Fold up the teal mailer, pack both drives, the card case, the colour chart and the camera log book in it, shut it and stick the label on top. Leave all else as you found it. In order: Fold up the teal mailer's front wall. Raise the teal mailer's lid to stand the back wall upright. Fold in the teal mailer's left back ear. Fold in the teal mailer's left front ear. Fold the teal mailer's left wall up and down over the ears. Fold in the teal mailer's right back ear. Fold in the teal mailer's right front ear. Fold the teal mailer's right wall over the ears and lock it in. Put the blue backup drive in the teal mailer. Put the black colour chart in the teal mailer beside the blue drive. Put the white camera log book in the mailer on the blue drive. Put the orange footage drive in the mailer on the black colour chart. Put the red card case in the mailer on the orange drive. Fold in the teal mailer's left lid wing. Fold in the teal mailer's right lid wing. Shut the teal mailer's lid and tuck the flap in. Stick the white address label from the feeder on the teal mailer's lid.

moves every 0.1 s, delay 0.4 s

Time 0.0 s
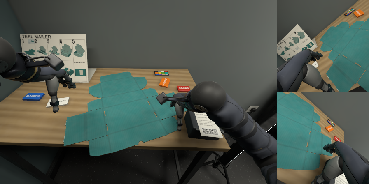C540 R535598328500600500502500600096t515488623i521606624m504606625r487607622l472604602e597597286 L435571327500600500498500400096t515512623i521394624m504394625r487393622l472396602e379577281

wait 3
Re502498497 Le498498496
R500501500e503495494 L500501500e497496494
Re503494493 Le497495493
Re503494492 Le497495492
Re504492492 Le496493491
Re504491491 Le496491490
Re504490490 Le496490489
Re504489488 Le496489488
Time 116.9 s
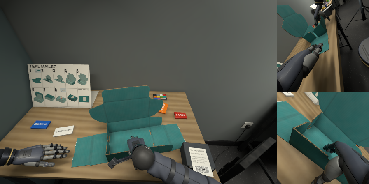C540 R491657316500600500474500597096t515487623i521606624m504606625r487607622l472604602e572627265 L391659305516599506409517463028t555396574i527357597m504348604r482359601l461382591e370595222

Rt500504500m500495500r500495500 L498511500501501497500t501500499
Rt500505500i500496500m500495500r500495500l500497502 L498514501501501497500
Rt500505500i500495500m500495500r500495500l500497501 L497515501501501497500
Rt500505500i500495500m500495500r500495500l500497502 L497516501501501497500
R500500500t500505500i500495500m500495500r500495500l500495502 L498515501501501497500
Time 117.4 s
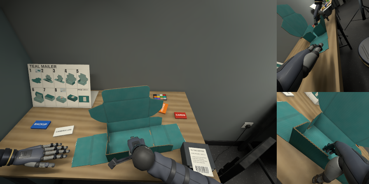C540 R491656316500600500474500597087t515498624i521599626m504601625r487601622l472601604e572627265 L391661305517598506409518464030t555396575i527357596m504346602r482355598l460377585e371596222

Rt500505500i500495500m500495500r500495500l500495502 L498514500501501498500
Rt500504500i500495500m500495500r500495500l500497501 L498512500501501498500
Rt500504500i500495500m500495500r500495500l500493501 L499509499
Rt500504500i500495500m500495500r500495500l500495500 L500505500501500499500
Rt500504500i500495500m500495500r500495500l500498500 L500502500
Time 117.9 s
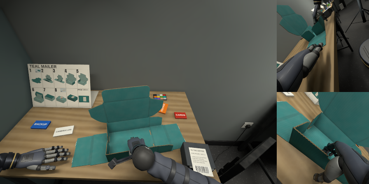C540 R491657316500600500474500597072t515505624i521591625m504593625r487593622l472594607e572627265 L390669305523597508409524466030t556396574i527357596m504347602r482355598l460377585e374602226

Rt500504500i500495500m500495500r500495500l499502498 L500501500
Rt500503500i500495500m500495500r500495500
Rt500503500i500495500m500495500r500495500 L500500500
Rt500504500i500495500m500495500r500495500l500497499
Rt500504500i500495500m500495500r500495500l500494500
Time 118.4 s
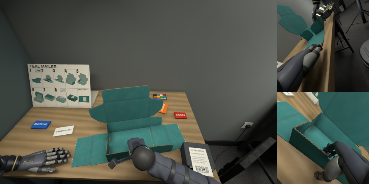C540 R491657316500600500474500597058t515511624i521583625m504585625r487585622l473582611e572627265 L389673305526596509410527467030t556396574i527357596m504347602r482355598l460377585e376605228

Rt500504500i500495500m500495500r500495500l500494500
Rt500504500i500495500m500495500r500495500l500494500
Rt500504500i500495500m500495500r500495500l500494500 L500499499
Rt500504500i500495500m500495500r500495500l500494500 L501498498
Rt500504500i501495500m500495500r500495500l500494500
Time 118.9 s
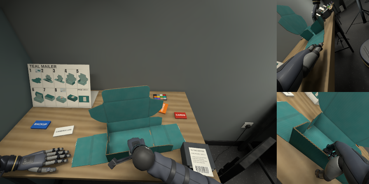C540 R491657316500600500474500597045t515517624i521576625m504577625r487577622l473581609e572627265 L389673305526596509410527467030t556396574i527357596m504347602r482355598l460377585e376605228

Rt500504500i501495500m500495500r500495500l500494500
Rt500505500i500495500m500495500r500495500l500495500 L500500500
Rt500505500i500495500m500495500r500495500l500495500
Rt500505500i500495500m500495500r500495500l500495500
Rt500505500i500495500m500495500r500495500l500495500
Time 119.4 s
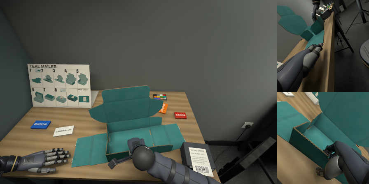C540 R491657316500600500474500597031t515522625i521568625m504569625r487569622l472572609e572627265 L389672305525596509410527467030t556396574i527357596m504347602r482355598l460377585e376605227

Rt500505500i500495500m500495500r500495500l500495500
Rt500505500i500495500m500494500r500495500l500495500
Rt500505500i500494500m500494500r500495500l501495500
Rt499505500i500494500m500494500r500495500l501495500
Rt499505500i500495500m500494500r500494500l500495500
